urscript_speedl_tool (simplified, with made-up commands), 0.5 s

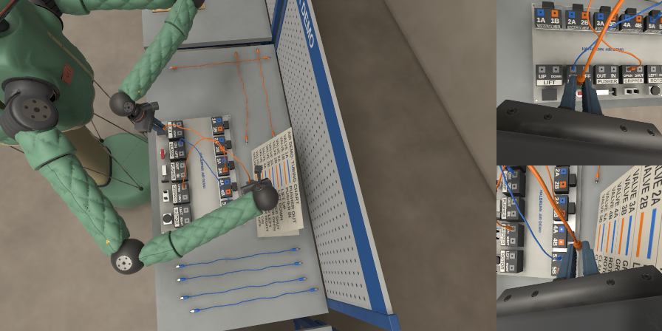R 81 1205 329, -18 86 47, 93 0 37, 11. L -290 1205 561, 50 87 -4, -7 0 -100, 11. Base. Camera 2295, 6 95 32, 100 -6 0

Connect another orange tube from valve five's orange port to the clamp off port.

right: speedl(in_tool([-0.198, -0.117, 0.059, -0.23, 0.41, 0.30]), a=5)
right: rq_move(254)
left: speedl(in_tool([-0.064, 0.076, 0.141, -0.03, 0.42, 0.06]), a=5)
left: rq_move(254)
set_base([0.000, 0.000, 0.002])
